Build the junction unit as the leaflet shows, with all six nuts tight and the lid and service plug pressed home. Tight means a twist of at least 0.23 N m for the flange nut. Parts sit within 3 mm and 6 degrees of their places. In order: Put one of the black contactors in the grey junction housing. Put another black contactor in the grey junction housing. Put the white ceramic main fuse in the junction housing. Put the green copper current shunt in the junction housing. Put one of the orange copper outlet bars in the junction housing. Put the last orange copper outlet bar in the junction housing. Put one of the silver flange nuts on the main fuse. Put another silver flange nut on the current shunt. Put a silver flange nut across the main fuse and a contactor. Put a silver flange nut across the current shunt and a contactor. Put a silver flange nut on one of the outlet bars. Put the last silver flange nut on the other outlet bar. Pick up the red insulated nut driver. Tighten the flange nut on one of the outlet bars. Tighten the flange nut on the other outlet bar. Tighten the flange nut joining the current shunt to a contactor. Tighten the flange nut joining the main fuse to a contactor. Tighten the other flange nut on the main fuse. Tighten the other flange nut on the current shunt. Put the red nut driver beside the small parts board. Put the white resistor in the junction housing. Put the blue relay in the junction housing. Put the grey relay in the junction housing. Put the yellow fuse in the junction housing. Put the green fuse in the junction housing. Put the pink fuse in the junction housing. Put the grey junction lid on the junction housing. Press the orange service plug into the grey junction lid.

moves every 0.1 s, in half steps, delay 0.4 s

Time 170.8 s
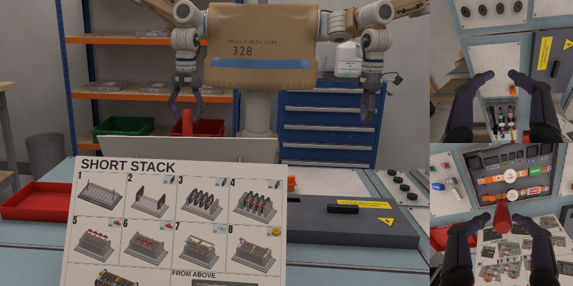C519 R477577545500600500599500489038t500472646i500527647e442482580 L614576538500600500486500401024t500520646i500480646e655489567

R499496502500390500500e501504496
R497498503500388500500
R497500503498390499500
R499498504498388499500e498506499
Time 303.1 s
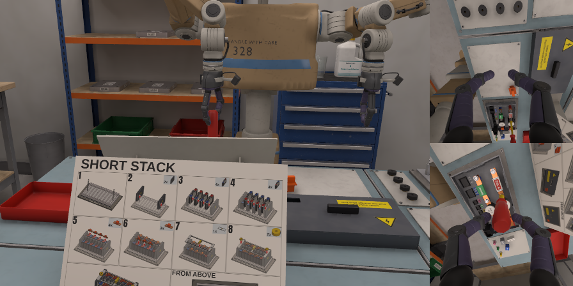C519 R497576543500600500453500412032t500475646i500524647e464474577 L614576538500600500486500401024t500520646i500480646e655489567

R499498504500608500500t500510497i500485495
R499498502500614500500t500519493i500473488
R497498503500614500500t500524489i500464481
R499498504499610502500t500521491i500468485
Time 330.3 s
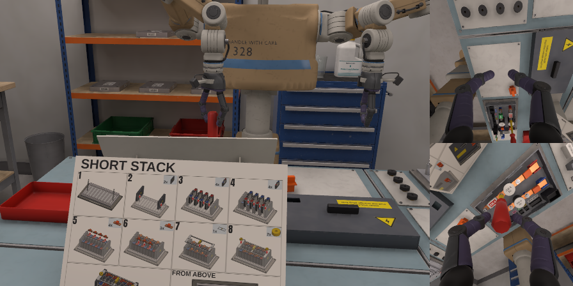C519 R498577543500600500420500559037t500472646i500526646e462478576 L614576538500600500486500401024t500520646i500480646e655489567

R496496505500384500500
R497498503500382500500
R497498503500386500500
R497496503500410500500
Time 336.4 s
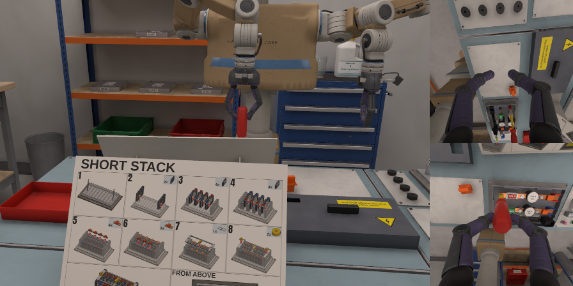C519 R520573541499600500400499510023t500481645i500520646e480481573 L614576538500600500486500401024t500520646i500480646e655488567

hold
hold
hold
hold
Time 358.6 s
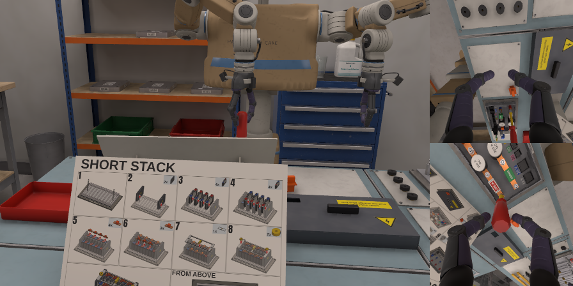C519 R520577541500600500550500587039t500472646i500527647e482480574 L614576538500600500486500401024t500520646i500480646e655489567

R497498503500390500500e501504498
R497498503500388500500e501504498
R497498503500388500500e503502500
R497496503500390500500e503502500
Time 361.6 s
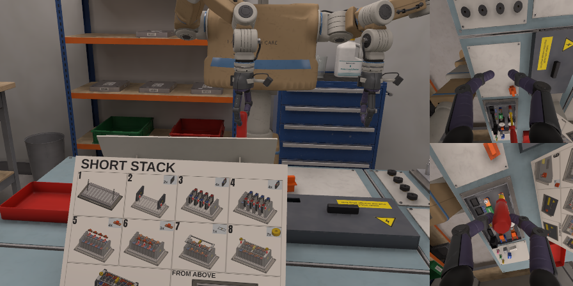C519 R520577541500600500451500413023t500480645i500520646e483478575 L614576538500600500486500401024t500520646i500480646e655489567

R499498504500612500500i500481493
R499498504500612500500t500512496
R499498504500612500500t500511496i500483494
R497498503500614500500i500484495
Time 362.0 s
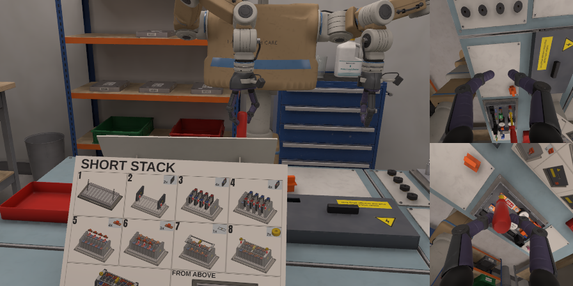C519 R520577541500600500407500464024t500480645i500520646e480483573 L614576538500600500486500401024t500520646i500480646e655489567

R497498503500612500500t500509497i500485495e502518494
R499498504500614500500i500486496
R499498504500612500500e507506498
R497500503500614500500t500508497i500487496e507498501
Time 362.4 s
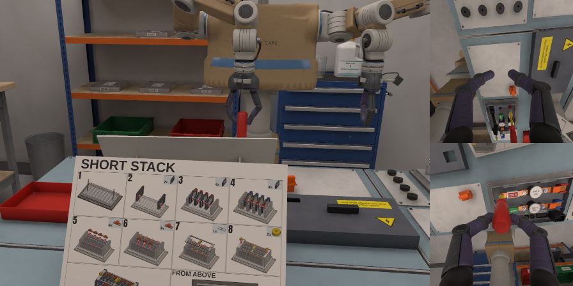C519 R520577541500600500411500546024t500480646i500520646e478488571 L614576538500600500486500401024t500520646i500480646e655489567

R497500503500610500500e507500501
R499498504500612500500i500488496e506504499
R497498503500612500500e504506498
R497498503500612500500i500486495e504506498
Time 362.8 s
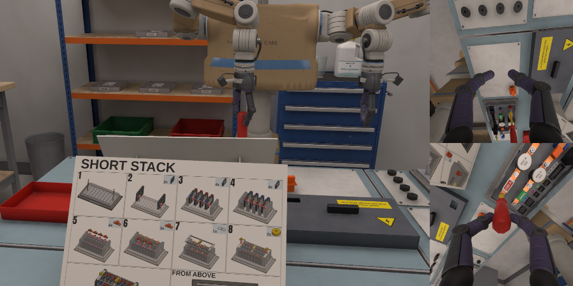C519 R520577541500600500466500594025t500480646i500521646e478489570 L614576538500600500486500401024t500520646i500480646e655489567

R497498503500614500500t500509497i500485495e504500501
R497498503500614500500e503502500
R499498504500614500500t500510497i500485495e501506498
R497498503498612499500e503500500
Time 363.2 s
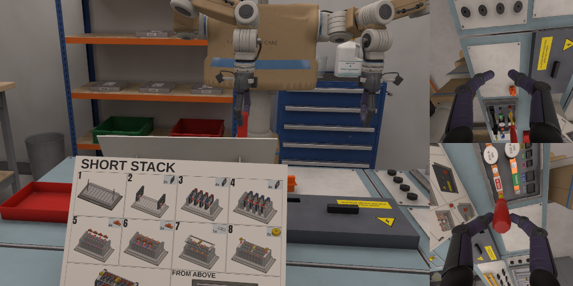C519 R520577541500600500555500583025t500479646i500521646e478489570 L614576538500600500486500401024t500520646i500480646e655489567

R497498503500612500500e503502500
R497498503500612500500e503504500
R499498504500612500500e503502500
R497498503498612499500e501504498
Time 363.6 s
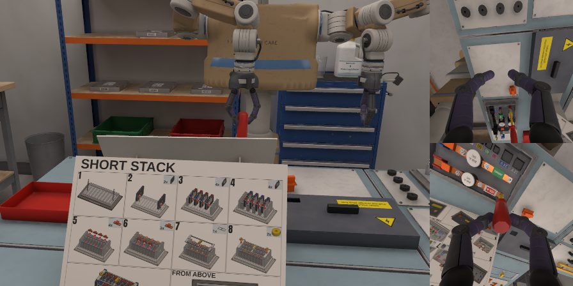C519 R520577541500600500599500513024t500479646i500520646e478489570 L614576538500600500486500401024t500520646i500480646e655489567

R497500503498614499500e501504498
R497498503500604500500t500509497i500486496
R497498503500566500500
R497498503498524499500
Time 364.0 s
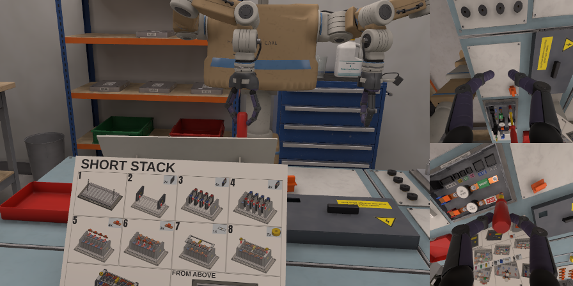C519 R520577541500600500576500435025t500479646i500520646e478489570 L614576538500600500486500401024t500520646i500480646e655488567

hold
R499498504500500500500t500508497i500488496
Ri500489496
Rt500507498
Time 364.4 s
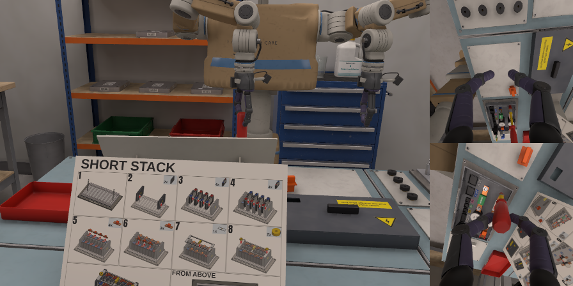C519 R520577541500600500525500403025t500479646i500520646e477491570 L614576538500600500486500401024t500520646i500480646e655489567

Rt500505499i500492498
Rt500502499i500497499
Rt500499500i500501500
Rt500497500i500503500
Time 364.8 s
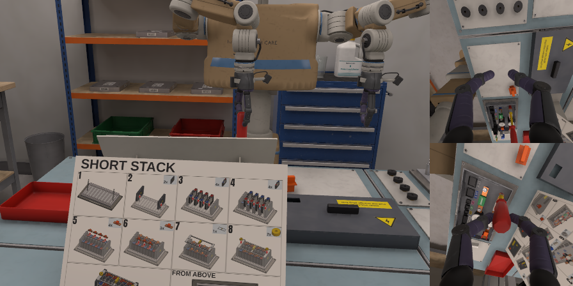C519 R520577541500600500524500403025t500479646i500521646e477491570 L614576538500600500486500401024t500520646i500480646e655489567

Rt500495500i500505500
Rt500494500i500506500
Rt500496500i500504500
Rt500499500
R497498503500498500500
R497498503500484500500
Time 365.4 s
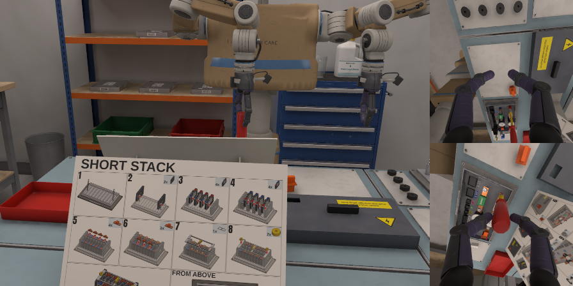C519 R520577541500600500525500403035t500474646i500525647e477491570 L614576538500600500486500401024t500520646i500480646e655489567

R497498503500464500500e505490504
R496498505500434500500
R497496503500406500500
R497496503500392500500e511478509
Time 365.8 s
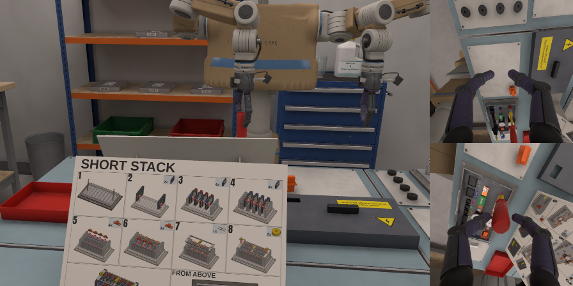C519 R520577541500600500529500404038t500473646i500527647e477491570 L614576538500600500486500401024t500520646i500480646e655489567

R497496503500390500500
R497498503500388500500
R499498504501388498500e515478510
R497496503501388498500
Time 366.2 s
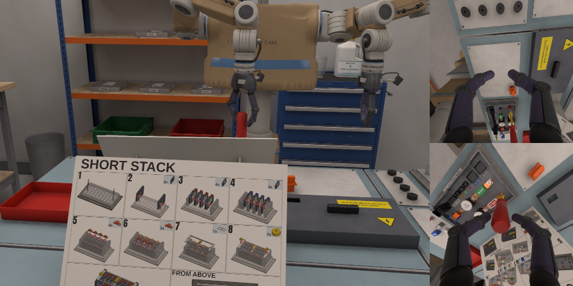C519 R520577541500600500580500440038t500473646i500527647e479486571 L614576538500600500486500401024t500520646i500480646e655489567

R497496503500390500500
R497498503500388500500e507496504
R497498503500388500500e503504500
R497498503500388500500e500506497
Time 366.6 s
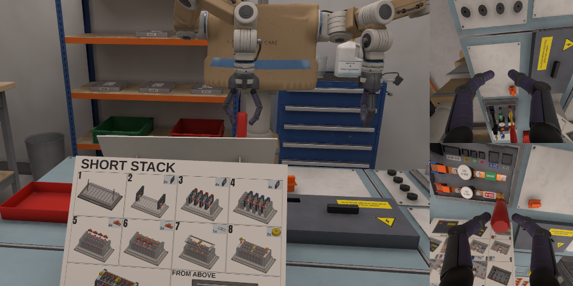C519 R520577541500600501598500518038t500473646i500527647e481481573 L614576538500600500486500401024t500520646i500480646e655488567

R497498503500388500500e501504498
R499498502500390500500e503504500
R499498504500388500500e503502500
R499496504500390500500e501504498
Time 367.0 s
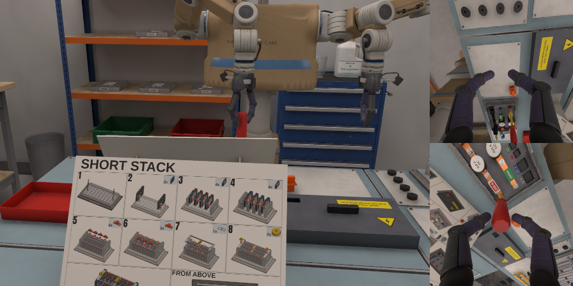C519 R520577541499600500552500585038t500473646i500527647e482480574 L614576538500600500486500401024t500520646i500480646e655489567

R497496503500390500500e501504498
R497498503500390500500
R497498503500390500500e504500501
R497498503500390500500e500506497
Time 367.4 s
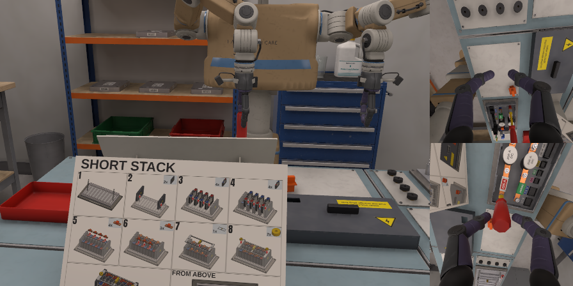C519 R520577541499600500472500596038t500473646i500527647e482481574 L614576538500600500486500401024t500520646i500480646e655488567

R497498503500390500500
R497498503500390500500e503502500
R497496503500390500500e497506497
R499498502501388498500e497506497
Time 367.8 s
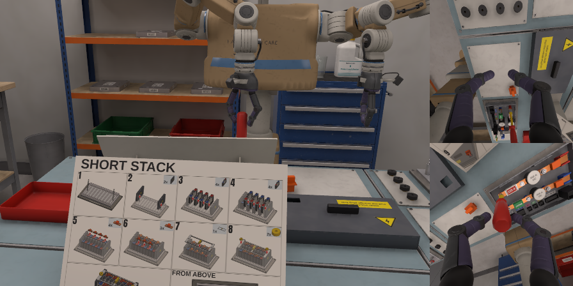C519 R520577541499600500410499544038t500473646i500527647e482480574 L614576538500600500486500401024t500520646i500480646e655489567

R497498503501390498500
R497498503500390500500e509492505
R497496503500394500500
R497496503500436500500
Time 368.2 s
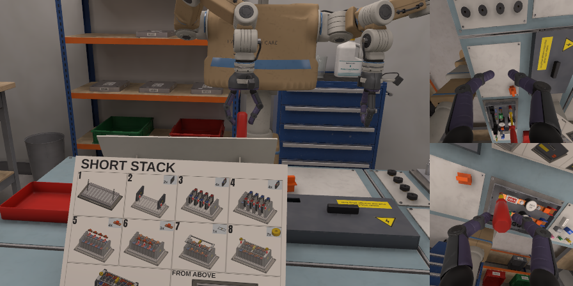C519 R520577541500600500407500464038t500473646i500527647e482480574 L614576538500600500486500401024t500520646i500480646e655489567

R499498504498478499500
hold
R497498503500500500500
hold
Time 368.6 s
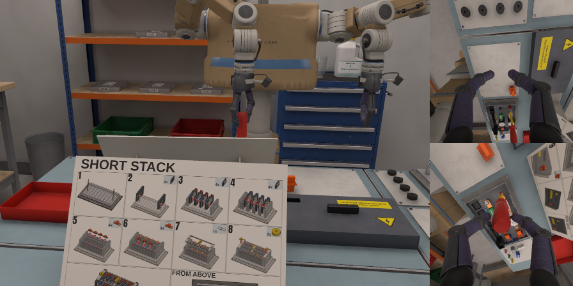C519 R520577541500600500451500413038t500473646i500527647e484478576 L614576538500600500486500401024t500520646i500480646e655488567

hold
Rt500505500i500495500
hold
Rt500505500i500495500
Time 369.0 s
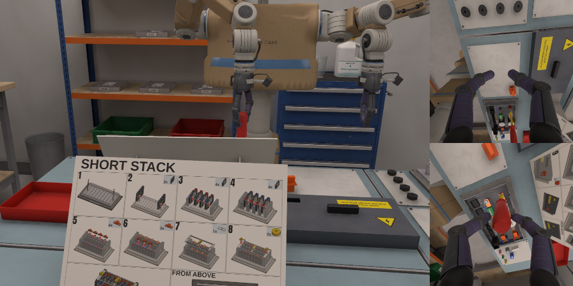C519 R520577541500600500452500412038t500473646i500527647e484478576 L614576538500600500486500401024t500520646i500480646e655488566

R496496502t500501500i500498500
Rt500508497i500488496
Rt500517494i500475490
R499498504500502500500t500523490i500467484
R499498504500512500500t500521491i500470486
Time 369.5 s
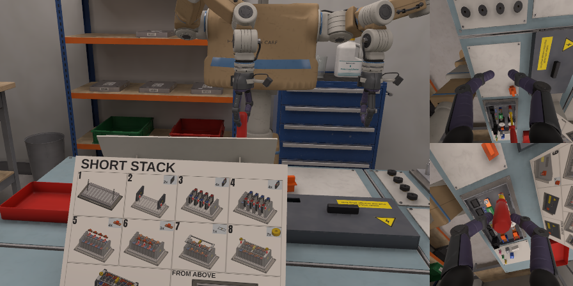C519 R520577541500600500452500412029t500478646i500523647e484477576 L614576538500600500486500401024t500520646i500480646e655488567

R497498503500528500500t500520492i500472487
R497498503498562499500t500518493i500474489
R497498503498594499500t500517494i500475490
R497498503500608500500t500516494i500476490
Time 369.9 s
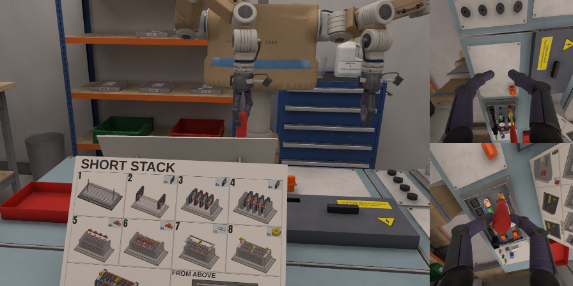C519 R520577541500600500451500413023t500480645i500520646e483478575 L614576538500600500486500401024t500520646i500480646e655488567

R499498502500610500500i500477491
R499498504500610500500t500515494i500478491
R499498504500612500500t500514495i500479492
R499498504500612500500i500480492
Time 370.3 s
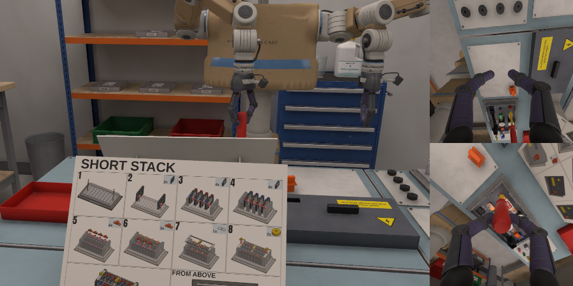C519 R520577541500600500414500450024t500480645i500520646e481481573 L614576538500600500486500401024t500520646i500480646e655488567

R499498504500612500500
R497498503500610500500
R497498503500612500500t500513495i500481493e503512497
R497498503500612500500e506504499
